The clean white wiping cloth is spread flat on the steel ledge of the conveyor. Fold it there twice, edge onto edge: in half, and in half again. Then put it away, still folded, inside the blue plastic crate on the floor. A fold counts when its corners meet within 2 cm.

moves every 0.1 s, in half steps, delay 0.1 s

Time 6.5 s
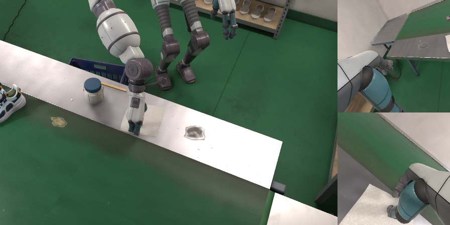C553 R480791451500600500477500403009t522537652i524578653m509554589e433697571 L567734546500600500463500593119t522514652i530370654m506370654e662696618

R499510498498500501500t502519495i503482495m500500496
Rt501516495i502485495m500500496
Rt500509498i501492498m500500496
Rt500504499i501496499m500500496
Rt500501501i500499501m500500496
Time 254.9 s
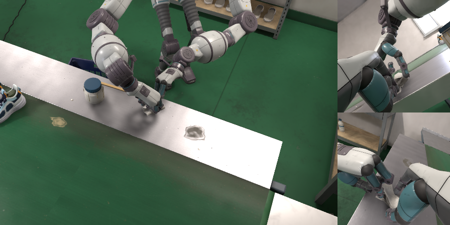C553 R494789478500598522589510456025t522527653i522589654m509554592e433761576 L500792485470569434529572563000t530446600i527447651m508446593e611784612

R490502503
R488502504
R488502504 Li500505498
R490502503 Li500504498
R491502504 Li500503498
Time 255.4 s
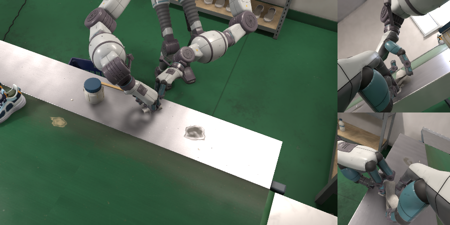C553 R491789479500598522589510456025t522527653i522589654m509554592e431761578 L500792485470569434529572563000t530446600i527445652m508446593e611784612

R491502504 Li500505497
R491502504 Li500504498
R491502504
R491502502 Li500504498
Li500503498
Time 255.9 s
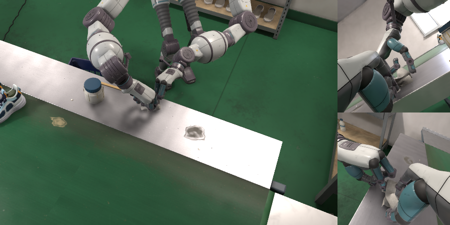C553 R488789480500598522589510456025t522527653i522589654m509554592e429761579 L500792485470569434529572563000t530447600i526443653m508446593e611784612

Ri500500501
R500502500 Li500503498
Li500502499
hold
Li499502499
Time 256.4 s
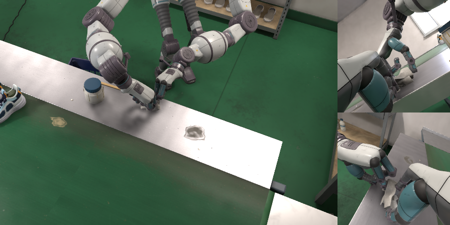C553 R488789481500598522589510456025t522527653i522590655m509554592e429761579 L500792485470569434529572563000t530447600i526443653m508446593e611784612

Ri500499499 Li499501499
R498500491
R494496475 Li499501499
R495490461497500500500 Li499500500
R503482455488500501500
R511474454477502502500i500501500 Li499500500
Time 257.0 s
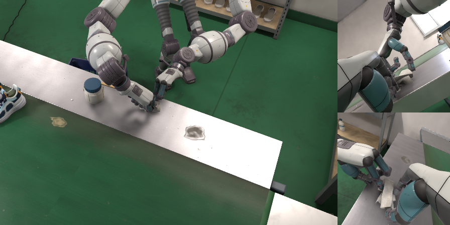C553 R487787474501598521589509456024t522527653i522589654m509554592e433759575 L500792485471569434529572563000t530447600i526441653m508446593e611784612

R513468458470504503500
R517468462471504502500
R527472462483502500500 L500504497
R535478463
R543482467
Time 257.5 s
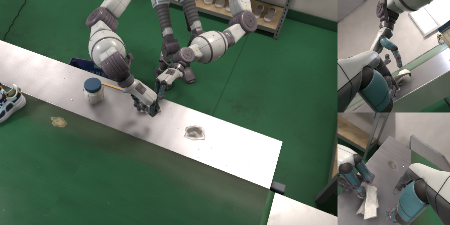C553 R493779463500600501588501453025t522527653i522589654m509554592e438757572 L500792485471569434529572563000t530446600i526440654m508446593e610784612

R536488478 L502504499
R520494490 Li499503499
R503498498497500500500
hold
Li500503499
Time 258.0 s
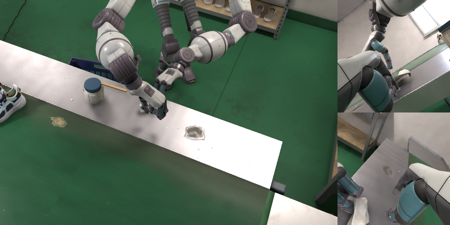C553 R498777459500600500588500453025t522527653i522589654m509554592e442756569 L500792485471569434529572563000t530446600i526440654m508446593e610784612

R502500499 L503500500e508492497
L504486505e522474489
L512472516i500504499e539466488
L531464537i500501500e558476501
L549462548i500499500e575484513
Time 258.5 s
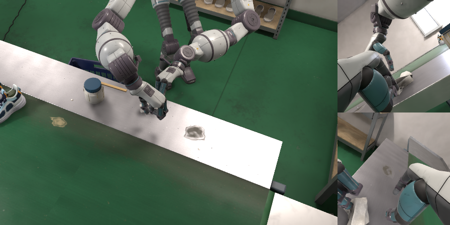C553 R499777459500600500588500453025t522527653i522589654m509554592e442756569 L501789486471569434529572563000t530446600i526441653m508446593e615780610

L568460544e583482517
R500502503500506500500 L578458534e589472518
R496502511500520500500 L585460526504502499500i500499500
R492498519500530500500 L586460520
R491496522500536500500e452508529 L588460514506500498500
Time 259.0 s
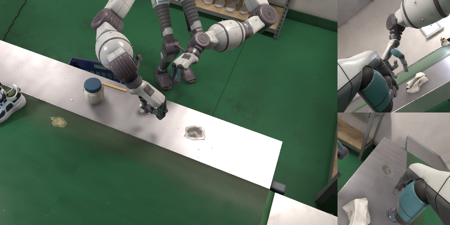C553 R498777460500600500585500447025t522527653i522589654m509554592e440757571 L519779497471570435529571564000t530446600i526441653m508446593e637774615

R494498522500536500500 L590464507506500498500e576454521
R493498520500536500500 L593466497506500498500
R493500520500536500500 L593470490508500497500
R494500522499536498500 L590472482508502497500
R492500523499536498500 L579476478508502497500
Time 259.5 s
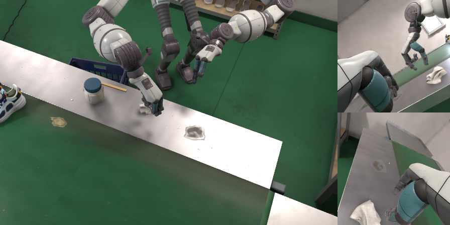C553 R496776465499600500561500421025t522527653i522589654m509554592e428759579 L544769498472574438530568567000t530446600i526441653m508446593e657761620

R491498522500536500500 L562484479506500498500
R492498519500536500500 L542490483504500499500e522460503
R493500520500536500500 L521496492e514474502
R493498520501536502500
R493498520500532500500
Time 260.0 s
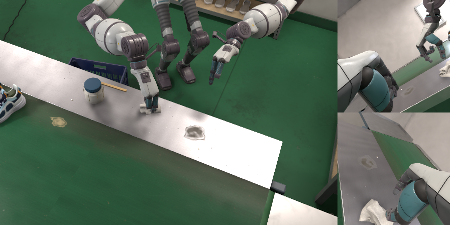C553 R494776472500600499527499404025t522527653i522589654m509554592e421760584 L559766494473577442532564570000t530446600i526441653m508446593e666749622

R496500515500524500500
R498500507501512502500 L500500500
R501500502501504502500
hold
hold
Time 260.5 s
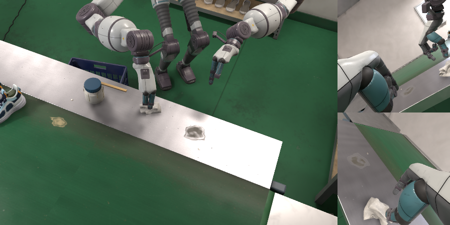C553 R493776475500600500512500401025t522527653i522589654m509554592e421760585 L559766494473577442532564570000t530446600i526441653m508446593e666749622

hold
hold
R500500500
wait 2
R505500496514506499500t500497500i499503500
R509502496530512500500t500496500i499504500
R514506495536512501500
R514508495534512502500 L502502499
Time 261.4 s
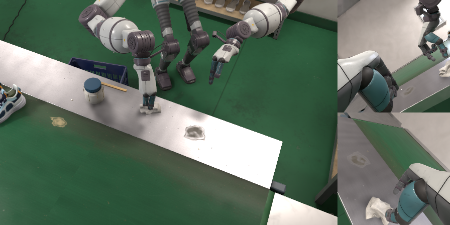C553 R494775475500599510508510401028t521524653i522592654m509554592e426760581 L559765494473577442532564570000t530446600i526441653m508446593e666749622

R512508496533514500500
R513512498533512500500 L500498500
R514526499527510502500
R513540500520508503500
R505546504511504502500
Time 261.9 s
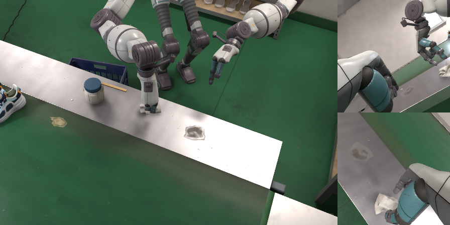C553 R498780475503591541496541409031t521523653i522593654m509554592e443758570 L559766494473577442532564570000t530446600i526441653m508446593e666749622

R502542503
R500526503
hold
R500500500
hold
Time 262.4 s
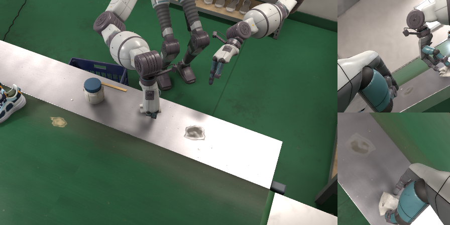C553 R499787476503590544495544410030t521523653i522593654m509554592e443760571 L559766494473577442532564570000t530446600i526441653m508446593e666749622

R500498503
R499494506
R500490510498500501500
R501490514
R501494514
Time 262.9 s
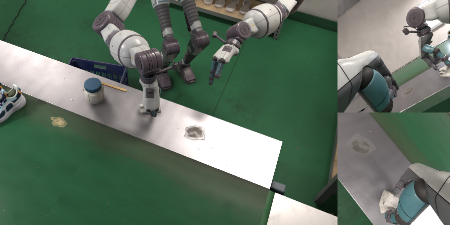C553 R498785478503590543495543410031t521523653i522593654m509554592e441760571 L559766494473577442532564570000t530446600i526441653m508446593e666749622

R500496507
hold
R500492503
R499486506
R499482508e490488500
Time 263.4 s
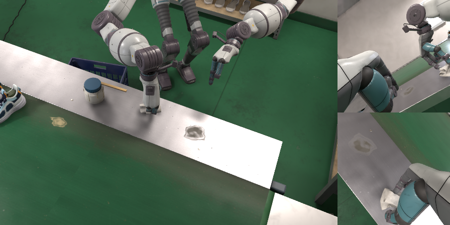C553 R499784479503590543495543410031t521523653i522593654m509554592e441760572 L559766494473577442532564570000t530446600i526441653m508446593e666749622

R498482511
R495488514
R495494516
R497498512
hold
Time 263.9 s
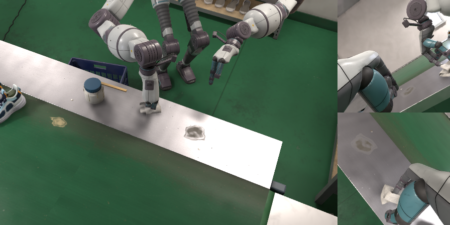C553 R498781483502590543495543410031t521523653i522593654m509554592e437759573 L559766494473577442532564570000t530446600i526441653m508446593e666749622

hold
hold
R501494504
R500488510500498500500
R498486514
R498490517
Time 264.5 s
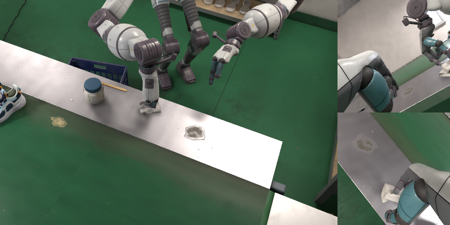C553 R498779484502590543496543410031t521523653i522593654m509554592e436759574 L559766494473577442532564570000t530446600i526441653m508446593e666749622

R498496517e486498508
R499500516e482488506
R500502510e488492504
R499500506
hold
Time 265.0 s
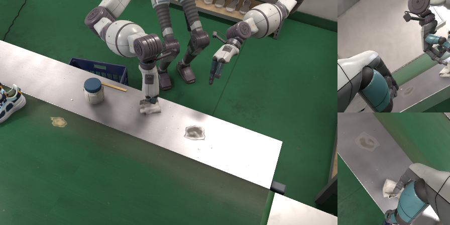C553 R497778488502590543496543410031t521523653i522593654m509554592e433757575 L559766494473577442532564570000t530446600i526441653m508446593e666749622

L500500500
hold
Rt500502500i500499500
R499508496496498501500t500505500i500496500
R496516491488496501500t500509500i501493500
R494520492483496500500t500511500i501490500
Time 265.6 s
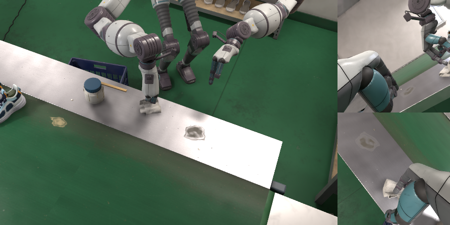C553 R497779488501591541496541409026t521526653i522591655m509554592e431758576 L559766494473577442532564570000t530446600i526441653m508446593e666749622

R494518495482496499500t500499500i500499500
R491514494480494500500t500506499i501493499m500500499
R488510494481494502500t500501500i500498500m499500501
R488508494483494500500t500503500i500497500
R488506494482494499500t500499500i500501500m500500501
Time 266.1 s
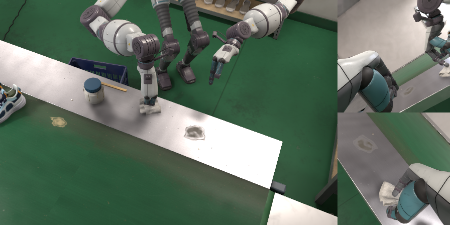C553 R495784485499597525501525403014t522534653i523583654m508554592e424760582 L559766494473577442532564570000t530446600i526441653m508446593e666749622

R490506497482494499500t500509498i501491498m500500498 L500500500
R492502499482494499500t500501500i500499500m500501500
R496502501489496498500t500502500i500499500
R498502501494498499500t501509498i501492498m500500498
Rt500499501i500501501m500500501
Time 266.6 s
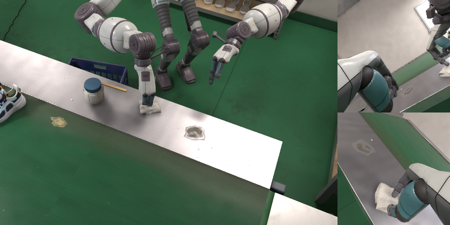C553 R492785484499599511506511401009t522537652i523580654m508555592e418761588 L559765494473577442532564570000t530446600i526441653m508446593e666749622

Rt500502500i500498500m500499500
Rt499494502i499505502m500500502
hold
hold
R500504500492492499500i500501500
R497508500480482497500
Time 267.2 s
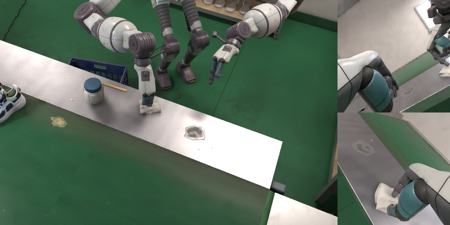C553 R492785484499600508508508401011t521536653i523580655m508554593e417761589 L559766494473577442532564570000t530446600i526441653m508446593e666749622

R494510502475478496500
R495510504474478495500
R500510503482486496500
R500510500493494498500
R499512498
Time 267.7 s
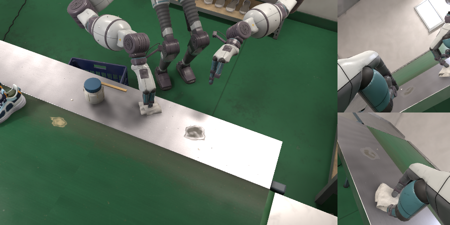C553 R492787483502600491523490403011t521536654i523580655m508554593e408760597 L559765494473577442532564570000t530446600i526441653m508446593e666749622

R500512500 L500500500
R500510500
R500510500
R500510500
R500510500
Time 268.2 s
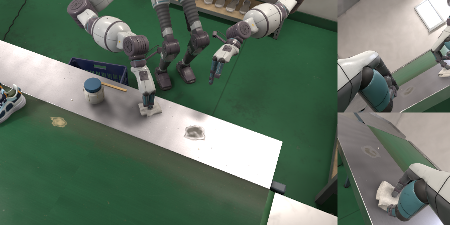C553 R492790483502600491523490403011t521536654i523580655m508554593e408761598 L559765494473577442532564570000t530446600i526441653m508446593e666749622

R500500500
hold
hold
hold
hold
hold
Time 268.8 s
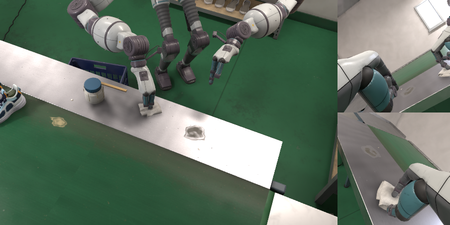C553 R492790483502600491523490403011t521536653i523580655m508554593e408761598 L559765494473577442532564570000t530446600i526441653m508446593e666749622

hold
R500502500
hold
R504504505500508500500
R508504511500516500500
R511504514500520500500t501498500
R510504517500522500500
R512506519500522500500
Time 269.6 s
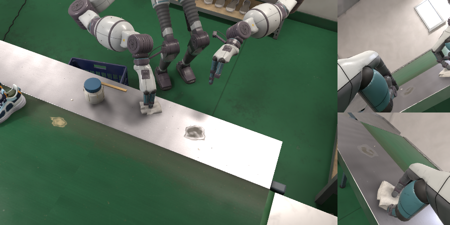C553 R493791486501600490512490401010t521537653i523580655m508554593e409763597 L559765494473577442532564570000t530446600i526441653m508446593e666749622

R513506518500522500500
R512506516501522502500t502497500
R513506518501522502500
R513506518500524500500
R513506518498524501500t501496501
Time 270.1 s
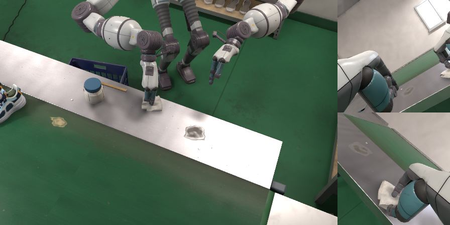C553 R496791491500600490488490401010t522537652i523580655m508554593e413768596 L559765494473577442532564570000t530446600i526441653m508446593e666749622

R512506516500522503500
R513506518501522502500
R513506518501522502500
R512504516501522502500t499499501
R512504516501522502500t499501500
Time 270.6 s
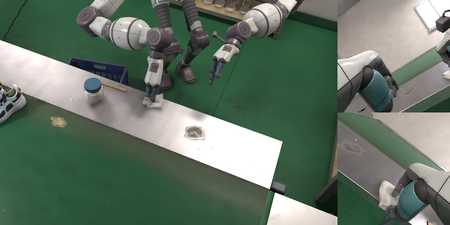C553 R499791495497599490468490406014t522533653i523581655m508554593e420772593 L559765494473577442532564570000t530446600i526441653m508446593e666749622

R512506516500520500500t499502500
R508506511500512500500
hold
R500504500503502500500t500501500
hold
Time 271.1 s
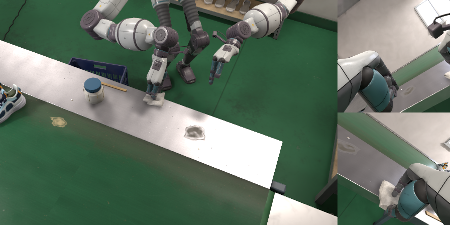C553 R500791498496599490459489409012t522535653i523581655m508554593e423774591 L559765494473577442532564570000t530446600i526441653m508446593e666749622

hold
R503506500i500499500
R503496500t500497500i499502499
R502480503500500500500t499494500i498506499
R506470508494500505500t500493500i498509500
R509476516483500510500i499506501
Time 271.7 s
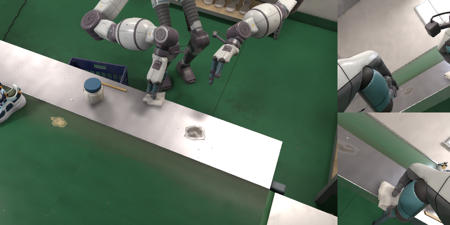C553 R501788498496599490459489410018t521532653i523585654m508555593e423774590 L559766494473577442532564570000t530446600i526441653m508446593e666749622

R511486522475500514500
R511496522471500515500
R509502518469500516500
R509504518469498516500
R508502517468498514500e485500514
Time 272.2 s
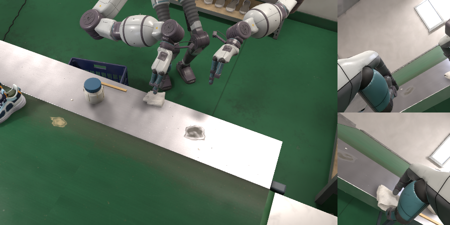C553 R503785502484594468461465415023t521528653i522589655m508554593e421775592 L559765494473577442532564570000t530446600i526441653m508446593e666749622

R506504515468500514500
R506506515470500513500
R508510514470500513500
R506514511469500516500
R506518511469500516500
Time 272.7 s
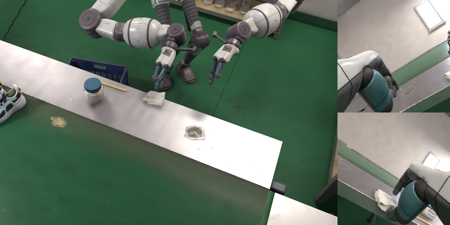C553 R504786505473575440469434431023t521528653i522589655m508554593e419778597 L559765494473577442532564570000t530446600i526441653m508446593e666749622

R504520509468500514500
R504524509468500514500e504516509
R503526508469500516500e505514506
R502526506472500513500
R502520503480500510500
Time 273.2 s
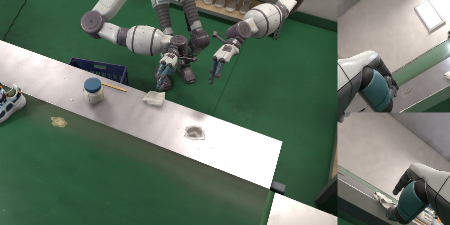C553 R505790507464551422479414454023t521528653i522589655m508554593e420782600 L559766494473577442532564570000t530446600i526441653m508446593e666749622

R501510502489500506500
hold
hold
R499502498
R496504495
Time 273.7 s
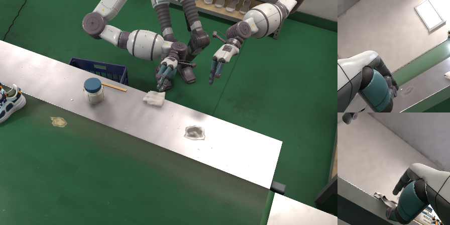C553 R505792507463544418482410460023t521528653i522589655m508554593e420783600 L559765494473577442532564570000t530446600i526441653m508446593e666749622

R494504495
R491504494
R492506493
R492506493
R494502492
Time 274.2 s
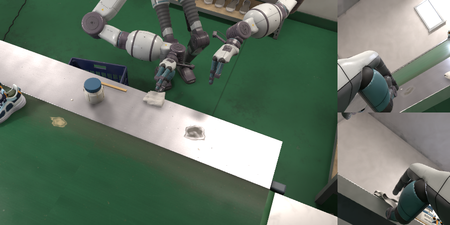C553 R504793506463544418482410460023t521528653i522589655m508554593e420783600 L559765494473577442532564570000t530446600i526441653m508446593e666749622

R494500492
R496500491
R494500489
R493500490
R494500492
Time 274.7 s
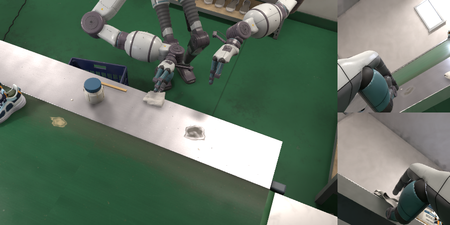C553 R502793503463544418482410460023t521528653i522589655m508554593e419782601 L559765494473577442532564570000t530446600i526441653m508446593e666749622

R496500491
R497500490
R497500490
R498500491
hold
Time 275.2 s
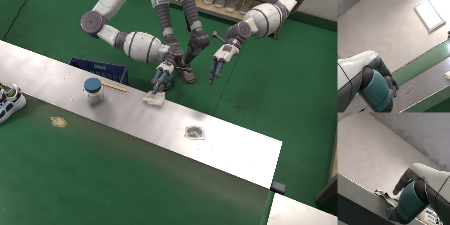C553 R501793500463544418482410460023t521528653i522589655m508554593e419782600 L559765494473577442532564570000t530446600i526441653m508446593e666749622

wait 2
R500498500t500506500i501494500
Rt500509500i501491500e501494494
R500498500t500507500
R500496500t500505500i501493500
Rt500504500i501494500
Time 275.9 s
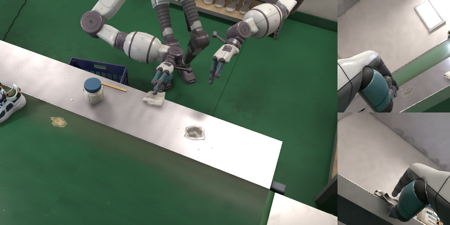C553 R501793500463544418482410460011t522536653i523580655m508554593e419781600 L559766494473577442532564570000t530446600i526441653m508446593e666749622

R500498500t500502500i500498500
R500498500t500505498i501494498m500500499
Rt500502500i500499500
R500498500
Rt500499500i500501500
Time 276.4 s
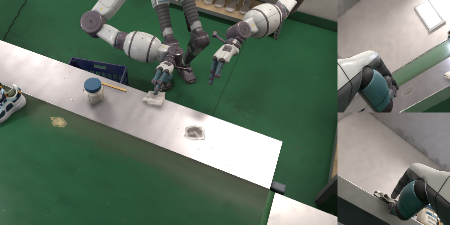C553 R501792500463544418482410460003t522541653i524575655m508554592e419781600 L559765494473577442532564570000t530446600i526441653m508446593e666749622

Rm500500501
hold
Rt500501500
R500498500t500503501i500497501
R500494500
R499492498t499504500i500496500
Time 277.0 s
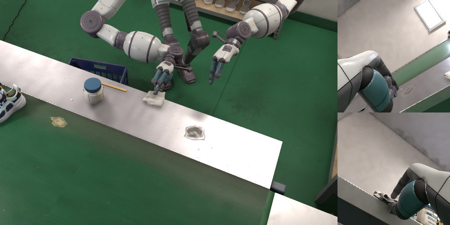C553 R501791500463544418482410460002t522542654i524573655m508554593e418780600 L559765494473577442532564570000t530446600i526441653m508446593e666749622

R498492497t500506500i501494500
Rt500507500i501494500
R496498495t500508499i501494499
Rt500510499i501493499
R496500495498502501500t500511498
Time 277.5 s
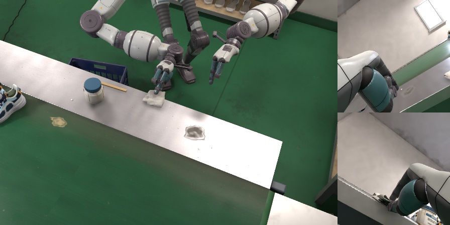C553 R501790500463544418482410459000t521543655i525565655m508554593e418780599 L559765494473577442532564570000t530446600i526441653m508446593e666749622

Rt500512498
Rt501510498i500499500
R495500494t501513496i501495498m500500498
Rt501518495i501490497m500499496
Rt502521494i502487496
Rm500500496
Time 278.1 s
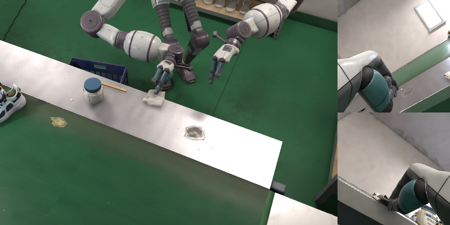C553 R501790500463544419482410460000t521545655i525565655m508554590e419780599 L559765494473577442532564570000t530446600i526441653m508446593e666749622

Ri502487495m500500496
R496500495t502522493m500500496
R499500498m500500496
R499490498502500499500m500500496
R494466489508500494500m500500496
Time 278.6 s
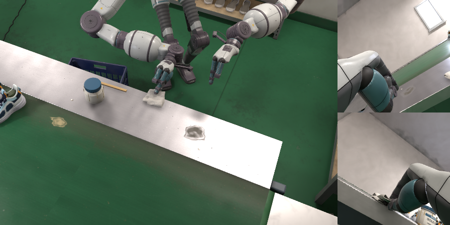C553 R501790501462544419482410459000t521546655i525565655m509554584e418780599 L559765494473577442532564570000t530446600i526441653m508446593e666749622

R489448478517500490500m500500496e488466487
R488452474528500487500t502520494m500501497
R487462472532500486500
R485470471534500485500m500502499
R485474466534500485500
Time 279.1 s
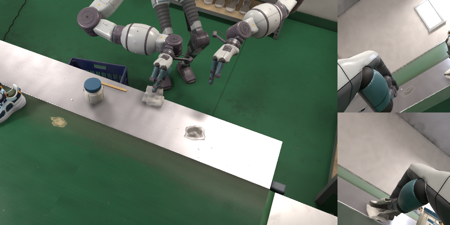C553 R498780495468565431473424441000t521547655i525566655m509555579e416772595 L559765494473577442532564570000t530446600i526441653m508446593e666749622

R483478465532500483500
R483484465532500483500
R482488463534500485500e504476482
R483490465534498485500e507476480
R483492465531500484500e510482480
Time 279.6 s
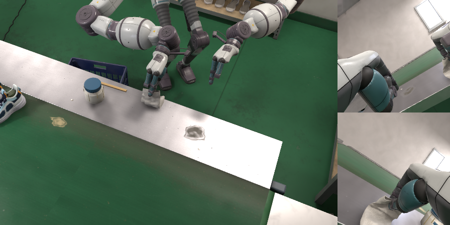C553 R495777487478585452464447423000t521547655i525566655m509556579e418768591 L559765494473577442532564570000t530446600i526441653m508446593e666749622

R487494472525500486500
R494496485
hold
hold
R500500500500500500500
